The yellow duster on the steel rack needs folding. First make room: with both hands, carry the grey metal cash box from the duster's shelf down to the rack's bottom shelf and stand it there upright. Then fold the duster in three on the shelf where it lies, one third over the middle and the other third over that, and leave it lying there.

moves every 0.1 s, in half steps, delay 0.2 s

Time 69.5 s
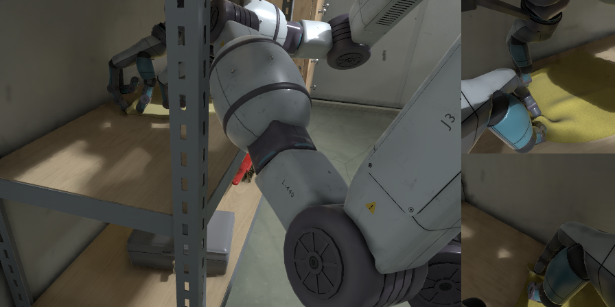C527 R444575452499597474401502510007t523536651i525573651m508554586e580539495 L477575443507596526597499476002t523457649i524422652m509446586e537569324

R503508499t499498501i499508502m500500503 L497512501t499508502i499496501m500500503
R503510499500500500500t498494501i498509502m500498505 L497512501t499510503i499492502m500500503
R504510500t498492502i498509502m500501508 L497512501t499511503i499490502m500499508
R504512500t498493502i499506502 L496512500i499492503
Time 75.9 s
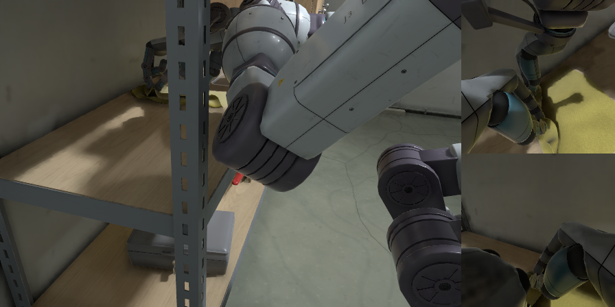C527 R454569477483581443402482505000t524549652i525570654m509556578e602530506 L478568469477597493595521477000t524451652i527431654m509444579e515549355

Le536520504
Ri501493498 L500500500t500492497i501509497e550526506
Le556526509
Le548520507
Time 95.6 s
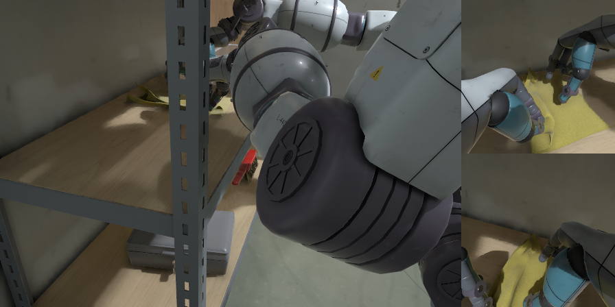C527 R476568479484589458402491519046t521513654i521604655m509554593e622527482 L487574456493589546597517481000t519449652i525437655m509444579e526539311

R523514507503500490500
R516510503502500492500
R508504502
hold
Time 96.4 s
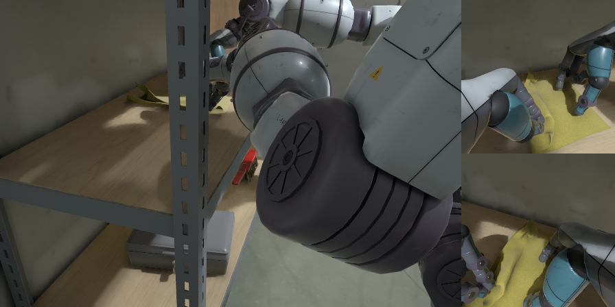C527 R483571482492591460402500519046t521513654i521604655m509554593e626524486 L487574456493589546597517481000t519449652i525437655m509444579e526539311

R500514500
R500512500
R500508500
R500506500
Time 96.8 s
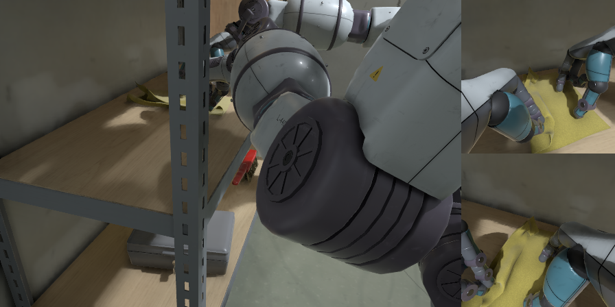C527 R483574482492591460402500519046t521513654i521604655m509554593e626524485 L487574456493589546597517481000t519449652i525437655m509444579e526539311

R500504500
R500504500
Rt500500499 L501504498
L506504496
R500504500 L512502494
L517502493
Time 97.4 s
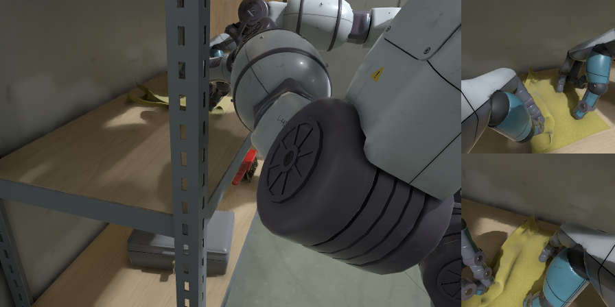C527 R483575482492591460402500519046t522512653i521604655m509554593e626524485 L487574456493589546597517481000t519449652i525437655m509444579e526539311

L520504492
L520504492498498499500
L514504494
L511504496
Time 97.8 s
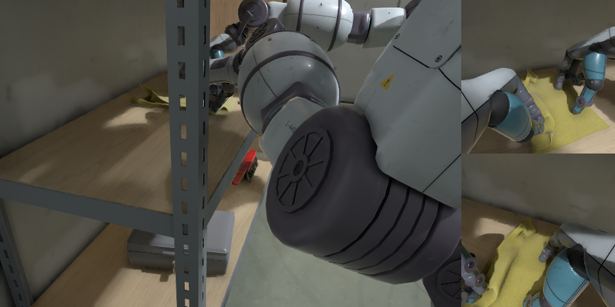C527 R483575482492591460402500519046t522512653i521604655m509554593e626524485 L491574454493589546597517481000t519449652i525437655m509444579e528540310

Rt499501501
hold
hold
hold
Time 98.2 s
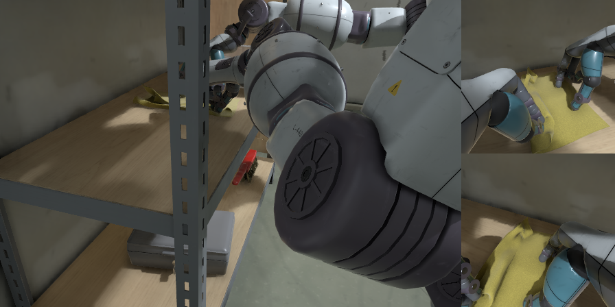C527 R483575482493591460402500519046t522513654i521604655m509554593e626524485 L493574453493589545597517482000t519449652i525437655m509444579e530541309

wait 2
L501502498
Rt498501500 L505504498
Rt498501499 L509504495
L513504495
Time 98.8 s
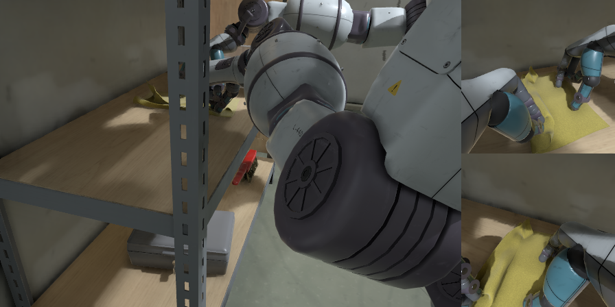C527 R483575482493591460402500519046t522513654i521604655m509554593e626524485 L493574453493589545597516482000t519449652i525437655m509444579e530541309

L514504494501500498500
L516504494
L514504494
L516504494
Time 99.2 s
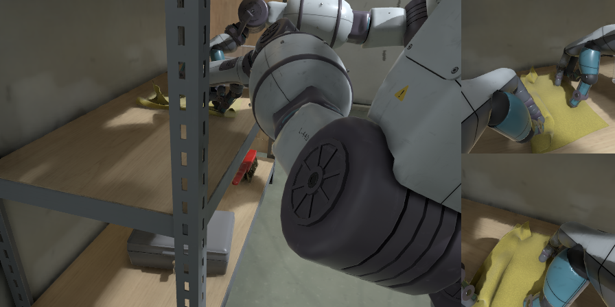C527 R483575482493591460402500519046t522512653i521604655m509554593e626524485 L496574452494589546597516482000t519449652i525437655m509444579e532542308

L512504494
L508504497
hold
hold
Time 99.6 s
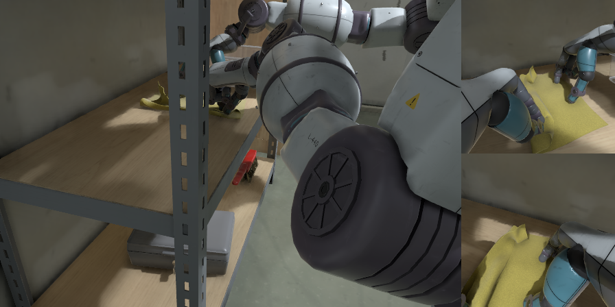C527 R483575482493591460402500519046t521512653i521604655m509554593e626524485 L498574451494589546597516482000t519449652i525437655m509444579e533542307

hold
Rt498502501
hold
hold
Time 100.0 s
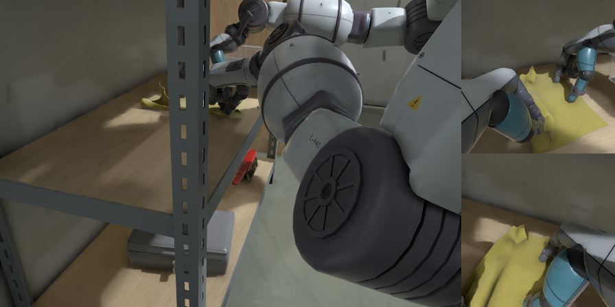C527 R483575482493591460402500519046t521512653i521604655m509554593e626524485 L499574451494589546597516482000t519449652i525437655m509444579e534542307

hold
R500498500499500502500t498499500i500502500 L502498501502500501500
R500490500498500504500t498495499i500505500 L502490501501500503500
R500478500498500508500t499490499i500508500 L504476500500500504500
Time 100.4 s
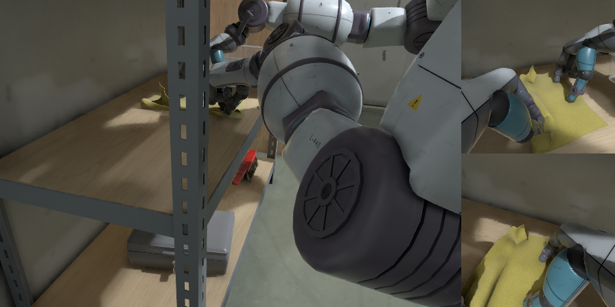C527 R483574482493591460402501519046t521513654i521604655m509554593e626524485 L499574451494589546597516482000t519449652i525437655m509444579e534542307

R500468500496498509500t501488500i500510500 L507462495502500505500e493496497
R495466496496498509500t501489500i500510500 L508458479501500507500
R487470494494498508500t501493500 L505462462498500508500
R485476490493496510500t501497500 L505466449497500510500
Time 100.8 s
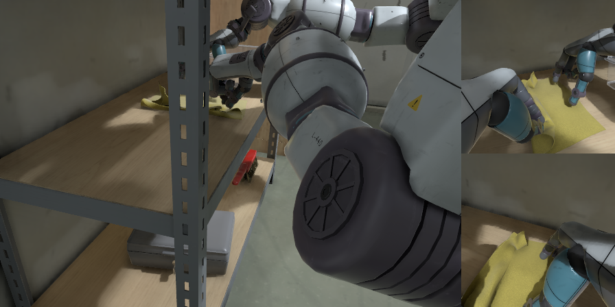C527 R483569482488590457402496518064t520500653i521615655m509554593e627524485 L500567449490588547596520482000t519449652i526437655m509444579e533542305

R484478492493496510500 L503470444497500510500t504484495i502516494e495494451
R486484491495496506500 L502476454498500508500m500500501e493494459
R490490493496498505500 L501484470t504488496i502512495m500501502e494496475
L501494485499500502500t502499500i500499500m500501503
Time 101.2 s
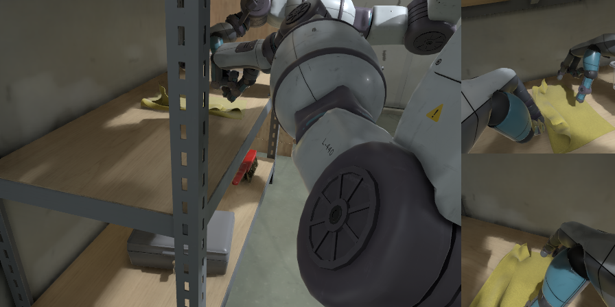C527 R480564480484587454402491517069t521497653i521619655m509554593e627524485 L501561440485588545595526482000t519450653i525437655m509444579e533542298

Lt502500500i500498501m500501506
Lm500501507
R500500500 Li500498500m500500507
Lt502496499i501503499m500500504
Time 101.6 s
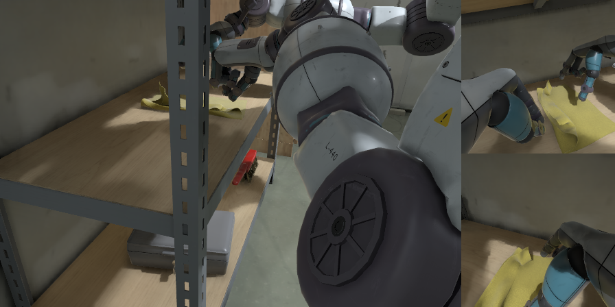C527 R479564479483586452402490516069t521497653i521619655m509554593e626525485 L501559437484588545595527482000t519452653i525435655m509446584e532541294

R506502501499498497500t500503500i500497500 L500502504500498500500m499500500
R519506502497498496500t500507500i500494500 L496506513m500500498
R539512506495496493500t500510500i500491500 L493510528501496498500m500500497
R559516506492496489500t500511500i500490500 L490514540502494496500
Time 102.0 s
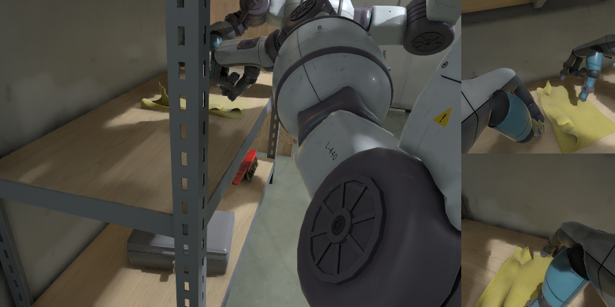C527 R480564479484586452402491515066t521499653i521617655m509554593e626525485 L501560438484588545595527482000t520450653i526435655m508446588e533541295

R568518506491496487500t500511500i500489500 L491520542504494495500e508504544
R565518503493496488500t500510500i500489500 L492520539504494497500m500500499e504502538
R558516499494496488500t500510500i500489500 L494520530502496496500
R554514495496498489500t500509500i500496500 L499518521502500496500
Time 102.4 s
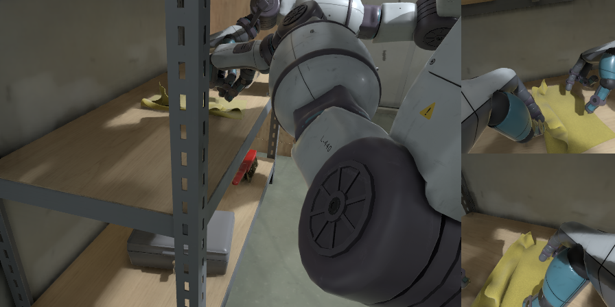C527 R492567480492584447401499514046t522512653i521604655m509554593e633521487 L498563445484587546596525486000t520451653i526435655m509446586e534543302

R550512493498500490500t500502500i500495500 L498518517t501497499
R546512491499500493500t500502500 L499518515501500498500
R541512493499500493500t500500499 L500516513502500496500
R531508495t500509499i501490499m500500497 L500512509
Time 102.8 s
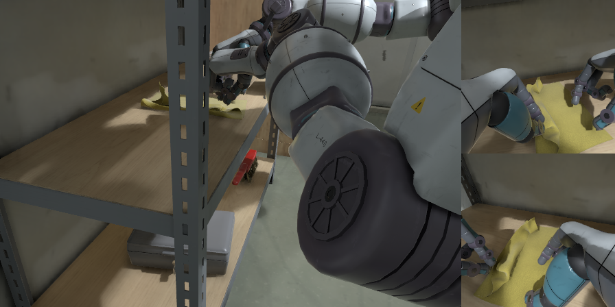C527 R505570479498584445401506513034t521520653i521595655m509554593e643517488 L498567450486587546597523487000t520450653i526435655m509446585e535543307

R519502498500498496500t500501500i500499500m500501500 L499506506i500502499
Rt500500501
hold
Rt500499500 Lt501498499
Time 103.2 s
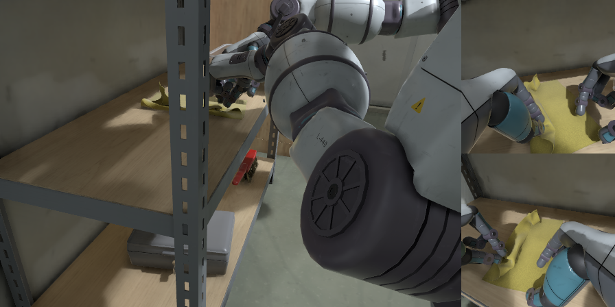C527 R509571478501584445401509512029t521523653i522592655m509555592e646515488 L498569452487587547597522487000t520450653i526434655m509446585e536543308

hold
R500506500t500501500i500499500 L499506502
R500512500 L498514504
R500516500t500501500 L499520506
R500514500 L499518506
